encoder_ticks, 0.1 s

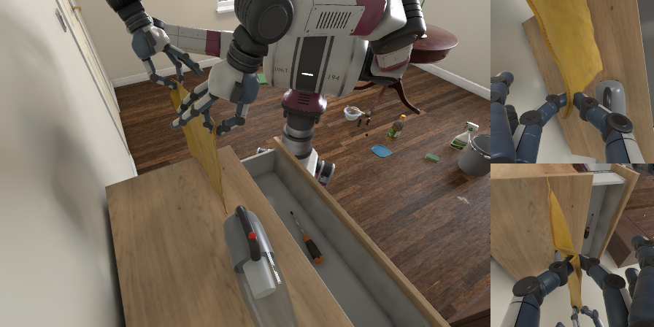R joints 110 77 110 105 -55 -100 -97, 421 -338 479, 13 49 -86, -76 61 23, 0, tips 0 -3 143, 23 78 145, 0 9 150, -23 77 145. L joints 132 -9 63 46 147 76 160, 582 -143 497, 13 -35 -93, -34 86 -38, 0, tips 0 9 146, 23 -78 145, 0 -6 148, -23 -83 144. Torso joints 240. Camera 962 45 826, -65 -21 -73, -31 95 0
3298,2923,3301,3240,1427,909,948,0,0,-3,143,23,78,145,0,9,150,-23,77,145,3545,1945,2768,2572,3725,2914,3864,0,0,9,146,23,-78,145,0,-6,148,-23,-83,144,240

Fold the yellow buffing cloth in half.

3294,2926,3298,3241,1420,912,938,0,0,20,128,23,79,145,0,-38,115,-23,78,145,3540,1949,2776,2582,3711,2907,3871,0,0,-22,127,23,-78,145,0,37,116,-23,-88,140,241
